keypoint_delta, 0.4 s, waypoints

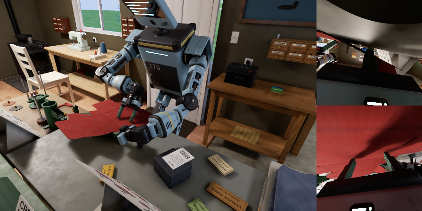R -197 606 936, -34 66 -67, 89 0 -45, 83. L -221 598 759, -77 40 50, -55 0 -84, 0. Base. Camera 1424, 1 48 88, 100 -2 0

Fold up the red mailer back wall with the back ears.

R499507500501503503500504503 L499501499 B500500500
